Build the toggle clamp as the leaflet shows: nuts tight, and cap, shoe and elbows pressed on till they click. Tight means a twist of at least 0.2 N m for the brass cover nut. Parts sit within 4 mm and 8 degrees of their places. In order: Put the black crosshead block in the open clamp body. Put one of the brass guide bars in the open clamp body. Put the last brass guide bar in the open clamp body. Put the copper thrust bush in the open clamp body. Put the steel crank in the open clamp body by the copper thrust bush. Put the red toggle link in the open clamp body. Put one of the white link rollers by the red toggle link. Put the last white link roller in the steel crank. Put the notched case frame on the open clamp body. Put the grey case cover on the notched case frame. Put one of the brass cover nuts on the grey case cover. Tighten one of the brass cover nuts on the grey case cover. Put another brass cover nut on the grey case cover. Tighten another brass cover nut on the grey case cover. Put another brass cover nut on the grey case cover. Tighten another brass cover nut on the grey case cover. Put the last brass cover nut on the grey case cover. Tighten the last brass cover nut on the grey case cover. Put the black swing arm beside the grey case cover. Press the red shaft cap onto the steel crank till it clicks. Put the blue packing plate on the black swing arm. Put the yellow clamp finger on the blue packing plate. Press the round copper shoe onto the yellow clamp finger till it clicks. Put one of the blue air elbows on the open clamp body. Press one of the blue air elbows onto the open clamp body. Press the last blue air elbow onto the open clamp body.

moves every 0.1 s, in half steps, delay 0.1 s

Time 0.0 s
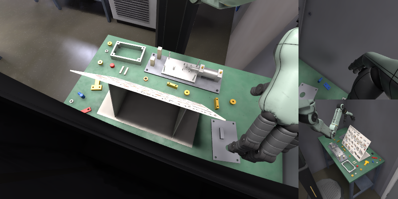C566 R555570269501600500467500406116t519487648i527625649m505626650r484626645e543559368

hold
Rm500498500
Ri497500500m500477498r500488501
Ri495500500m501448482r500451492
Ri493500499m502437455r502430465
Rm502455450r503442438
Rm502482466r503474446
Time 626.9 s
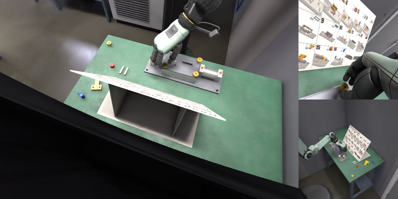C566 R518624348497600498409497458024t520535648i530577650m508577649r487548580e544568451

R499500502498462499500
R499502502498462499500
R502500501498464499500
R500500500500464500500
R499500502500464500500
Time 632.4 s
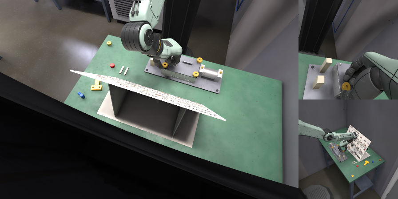C566 R516626348503600502582497557024t520535648i530577650m508578650r487548580e518534399

Rt500501500i500498500m500498500
R500502500t500504500i500495500m500495500
R500504500m500495500
Rt500499500i500495500m500494500
Rt500504499i500498499m500498499
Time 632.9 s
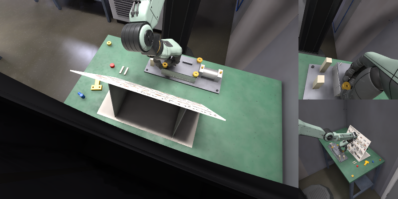C566 R516626348503600502582497557019t520537649i530574650m508574650r487548580e518533398

Rt501513496i499494498m500494497r500500497
Rt502522493i499491496m499491495r500500496
Rt502523493i499490497
Rm499490496r500500497
Ri498490497r500500497
Rm500489495r500500497
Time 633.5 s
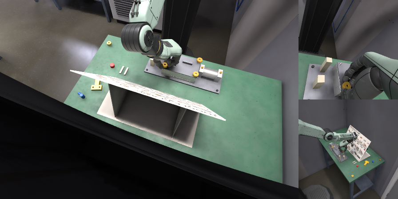C566 R516627348503600502582497557015t520539648i531573650m508573650r487548576e518533398

Rt501518494i498491497m500491496r500501497
Rt501514496i498493498m500492497r500501497
R500500500r500501497
R500500500500502500500r500501497
R500500500500516500500
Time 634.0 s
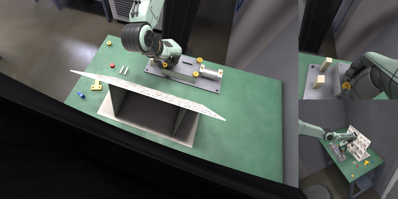C566 R516626348503600502582497557016t520538648i530573650m508573650r487550570e518533398

R500500500500530500500
R500500500500536500500t501516495i499492497r500502499
R500500500500538500500t502518494i499491497m500491496
R500500500500538500500t502519494m499490496
R500500500498538499500t502521493i498490497m499489495
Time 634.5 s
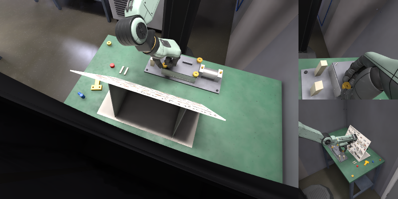C566 R516626348503600502594497533016t519539648i531573650m508574650r487552568e518542407

R500500500498538499500
R500500500499536502500t502518494i499491497m500490496
R500500500499536502500t501514496i499493498m500492497
R500500500500538500500
R499500502500538500500
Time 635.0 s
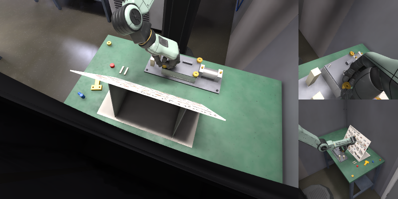C566 R516626349503600501600497497016t520539648i531573650m508574650r487552567e520552420

R497500500498536499500
R498500499498536499500
R500500500500538500500t502517495i499491497m500491496
R500500500499538502500t502519494m499490496
R500500500499536502500
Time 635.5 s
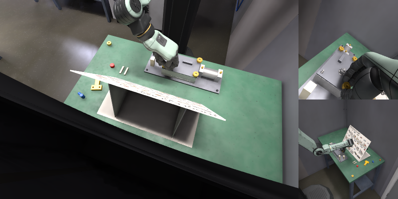C566 R516626349504600500594497465016t520539648i531573650m508574650r487552567e523559431

R499500502500536500500i498491497
R498500499500536500500t502516495i498492497m500491496
R498500499500538500500t502514496i498493498
R499500502499538502500t501516495i498492497
R499500502499536502500t501519494i498490497m500490496
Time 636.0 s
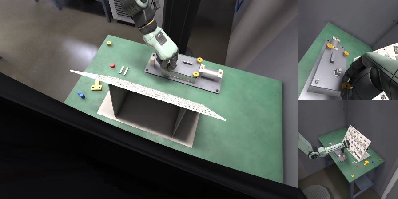C566 R517626349503600499576497435016t520539648i531573650m508574650r487552567e528564442

R500500500500536500500t501521493i498489496m499489495
R499500502500536500500
R499500502499538502500t501518494i499491497m499490496
R497500500499538502500t501515495i499492497m500491496
R497500500499536502500t501517495i498491497m500490496
